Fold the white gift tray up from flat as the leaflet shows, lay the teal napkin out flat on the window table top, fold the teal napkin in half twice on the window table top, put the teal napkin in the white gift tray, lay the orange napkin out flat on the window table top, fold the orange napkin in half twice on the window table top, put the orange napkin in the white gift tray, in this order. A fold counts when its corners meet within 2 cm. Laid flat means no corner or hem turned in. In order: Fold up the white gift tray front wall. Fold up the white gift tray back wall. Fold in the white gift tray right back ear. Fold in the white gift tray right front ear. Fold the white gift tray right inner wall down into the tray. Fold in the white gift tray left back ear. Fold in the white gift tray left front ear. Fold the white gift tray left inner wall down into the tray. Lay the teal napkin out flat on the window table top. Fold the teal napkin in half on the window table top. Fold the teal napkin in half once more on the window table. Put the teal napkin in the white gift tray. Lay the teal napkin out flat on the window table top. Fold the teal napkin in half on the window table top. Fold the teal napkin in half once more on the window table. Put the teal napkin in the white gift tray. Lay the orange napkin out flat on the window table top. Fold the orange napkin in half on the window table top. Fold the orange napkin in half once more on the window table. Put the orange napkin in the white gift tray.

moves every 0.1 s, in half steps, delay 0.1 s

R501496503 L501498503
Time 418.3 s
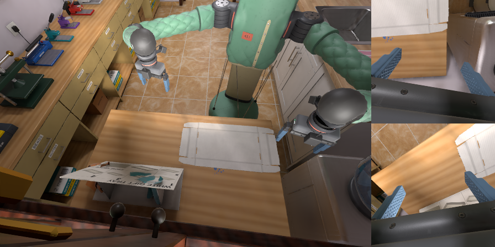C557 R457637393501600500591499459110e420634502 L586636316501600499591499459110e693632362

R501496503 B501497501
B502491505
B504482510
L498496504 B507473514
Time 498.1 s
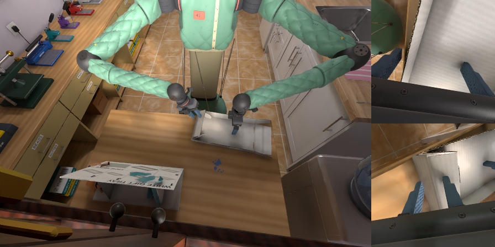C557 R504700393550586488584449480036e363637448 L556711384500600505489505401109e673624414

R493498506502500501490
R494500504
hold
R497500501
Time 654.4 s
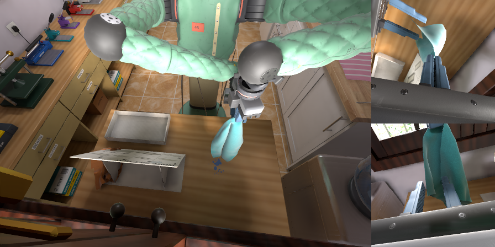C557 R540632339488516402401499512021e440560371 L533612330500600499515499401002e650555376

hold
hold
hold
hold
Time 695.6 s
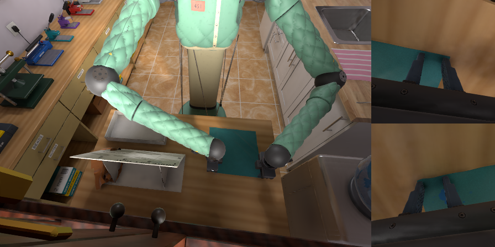C557 R518712323500600501510499600034e415604375 L577711314499600499491499400032e663650407

hold
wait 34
R498504504499500502496 L499502502500500500495
hold
R497504503500500500496
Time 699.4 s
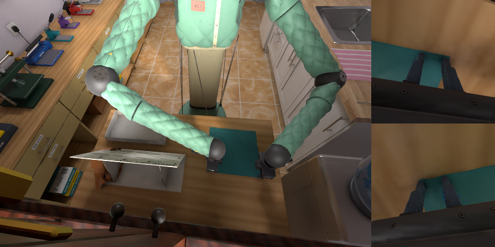C557 R518712323500600501510499600032e415603375 L577711314499600499491499400031e663650407

R497504501500500500497
L498502504
hold
R498504504500500500497 L498502504500500500496
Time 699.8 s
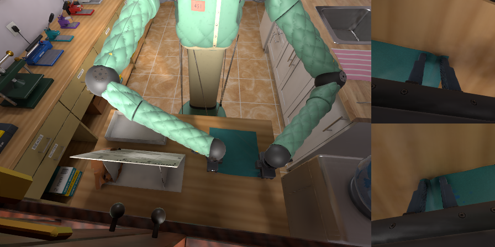C557 R518712323499600501510499600025e416604374 L577711314499600499491499400027e663650407

hold
hold
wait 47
R498504504500500500496 L499502502500500500495
hold
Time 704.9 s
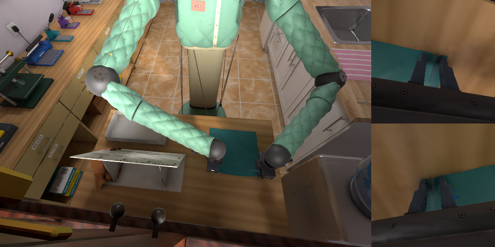C557 R518712323499600501510499600022e416603375 L577711314499600499491499400023e663650407

hold
hold
R498504504500500500496 L498502504500500500496
hold
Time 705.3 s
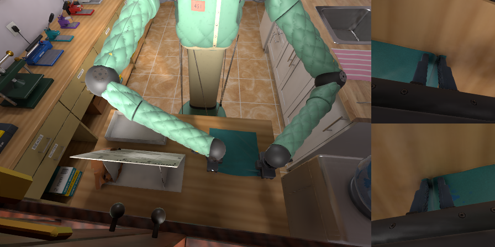C557 R518712323499600501510499600014e416604375 L577711314499600499491499400014e663650407

R497504503500500500497 L498502504500500500497
hold
R497504503500500500497 L499502502500498500497
hold
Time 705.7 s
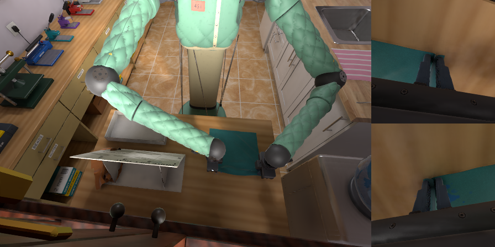C557 R518712323500600501509499600007e415604375 L577711314499600499491499400007e663650407

L498502504500500500503
R498504504500500500497 L498502504500500500497
hold
R498504504500500500505 L498502504501500498497
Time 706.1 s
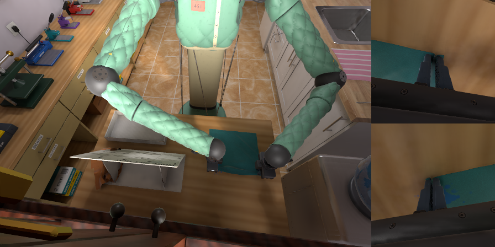C557 R518712323500600501509499600002e415604375 L577711314499600499491499400010e663650407

hold
L498502504500500500500
R497504503500502500495 L499502502500500500495
L499502502500500500500
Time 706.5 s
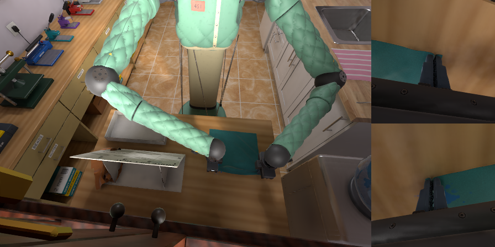C557 R518712323500600501509499600004e415604375 L577711314499600499491499400003e663650407

hold
hold
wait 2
R499496508 L501494509
R500486515 L500484515
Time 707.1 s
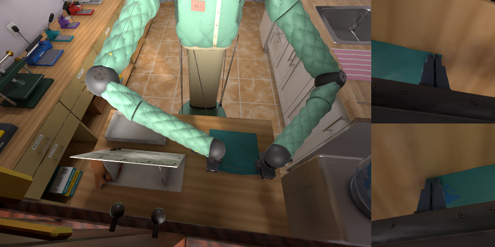C557 R518712323500600501510499599002e415604375 L577711314499600499491499400002e663650407

R501472524 L502472522
R501460529e497480497 L502462527
R501458530497500501500 L502460531498500499500
R502460531496498500500 L502462531496500500500
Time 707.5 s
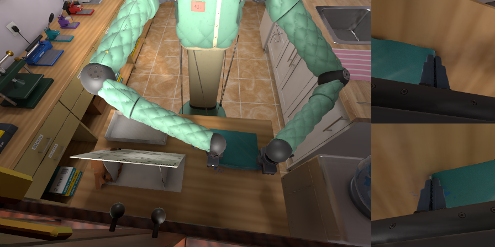C557 R518706328500600500510500599002e413600375 L578706318499600499491499400002e666648409

R502466533493500501500 L504464532493500501500
R502468533491500501500 L504466534491500501500
R502468533488500502500 L502466533488500502500
R501470535488500502500 L502468533488500502500
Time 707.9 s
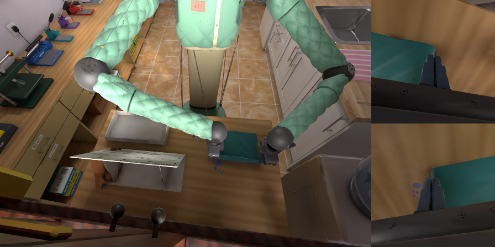C557 R519699334499600494510506599002e410595375 L578699325499600493491493401002e672645413

R502476538488500502500 L499476534487500501500
R503484536487500501500 L499484534487500501500
R503488536484500502500e503492497 L499488534484500502500
R503488536484500502500 L502490533484500502500
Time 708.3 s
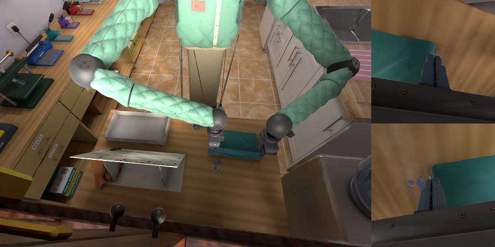C557 R520695342498599485510516598002e408592376 L579694332498599483492483402002e678643419

R503488536484500502500 L501488535484500502500
R501490535484500502500 L503488536484500502500
R502498533484500502500 L502496533484500502500
R501506529484500502500 L502506531484500502500
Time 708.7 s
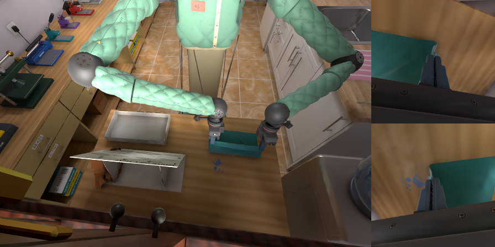C557 R521693349496596473509527596002e407591375 L580693339496596471492471405002e684640426

R501510529482500501500 L501510530482500501500
R503508529482500501500 L501508530482500501500
R501508529484500502500e519514495 L500508532484500502500
R501510530484500502500 L500510532484500502500
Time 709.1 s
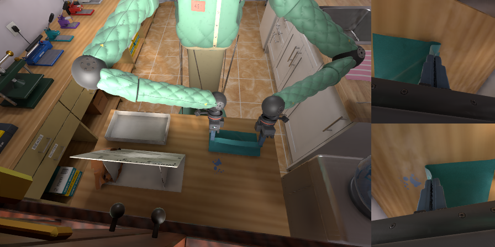C557 R522695355495592461509539592002e409594375 L580695345495591460493459409002e689639433

R501512529482500501500 L501512530482500501500
R501516530482500501500 L500516528482500501500
R501520529483500504500 L500520528484502502500
R501522530483500504500 L501522529484500502500
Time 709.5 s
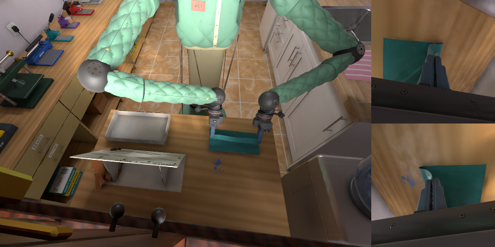C557 R522699360494586450508550586002e412598375 L580699351493586449493448415002e692638440

R501522529484500502500 L503522529484500502500
R501522529484500502500 L501524530484500502500
R501526529487500501500e525530497 L499524530487500501500
R501526529489500500500 L500524528488500502500e501506518
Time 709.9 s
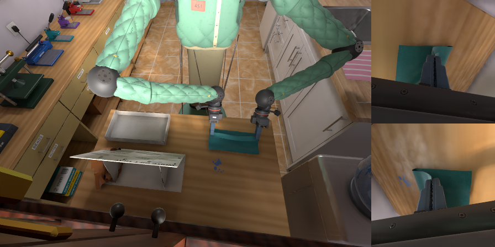C557 R523704366492580441507560580002e416604374 L581704357492579440494439421002e695639448

R498520521491500501500 L500518522491500501500
R500514517 L500514517494500500500
R498508510497500501500 L498506510
R498500504
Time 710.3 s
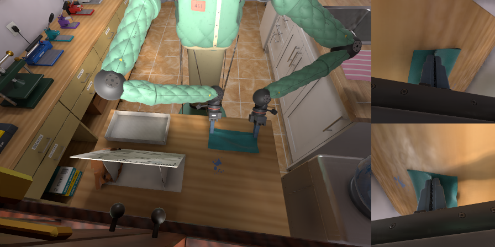C557 R523709370492577437507564577002e420610375 L581709361492576435494435424002e695640452

hold
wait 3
R499496502500500500514 L499496502500500500514
R498494504 L499494502
R498492504
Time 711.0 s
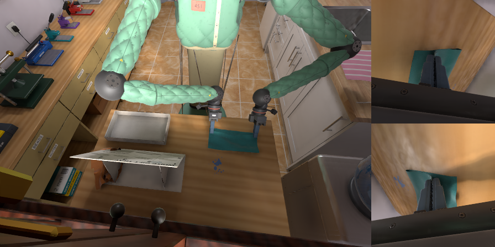C557 R523709370491577437507564577011e420610374 L581708361492576436494435424002e695640452

R498494504 L500494504
R501494513 L501494513
R504494523 L502496522
R504494532 L502496531
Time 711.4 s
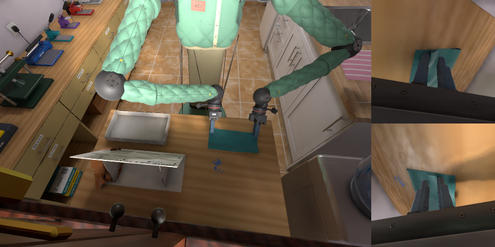C557 R523708372491577437507564577016e420610374 L582708363492576436494435424016e696639452

R502494538 L502492538
R501490539e512506498 L503488540
R502486538 L502484538
R502478531 L502476531
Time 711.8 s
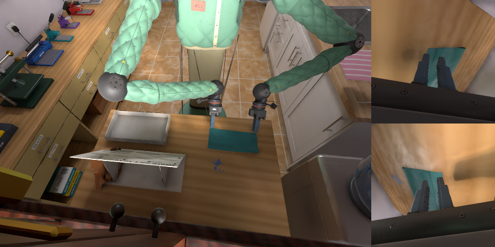C557 R524706379491577437507564577016e422612375 L583707370492576436494435424016e698636455

R501472524 L502470522
R501464513 L498464514
R499462508e500478494 L498462510
R498466506 L499466508
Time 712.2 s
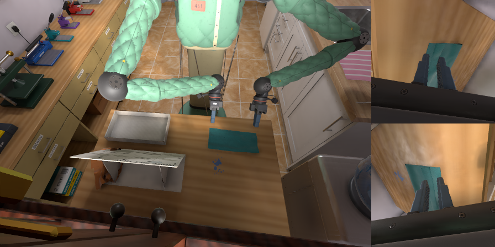C557 R525700383491577437507564577016e423611374 L583700374492576436494435424016e701632456

R498474504 L500476504
R498486504 L498486504
hold
hold
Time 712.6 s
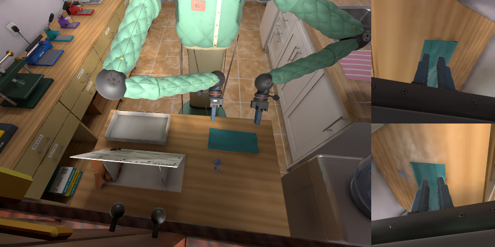C557 R525696384491577437507564577016e422608373 L583696375492576436494435424016e702629456

L499498502
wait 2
R501500498507500499504 L497500497507500499504
R501502492516500498512 L497504492516500498512
R500506485525500497500 L492506488523500496500
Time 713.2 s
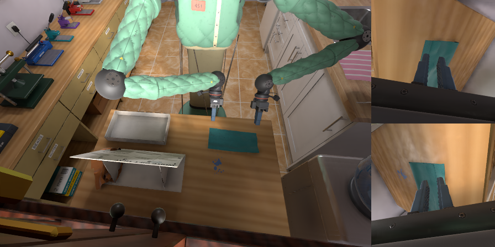C557 R525697383492579440507561579017e422608374 L583697374492578438494438422017e702630455

R501508481529500497510e472484506 L488508487529500497510
R504508480532500496500 L487506484532500496500
R503506482532500496508 L489506485532500496508
R503508482532500496500 L491506485532500496500
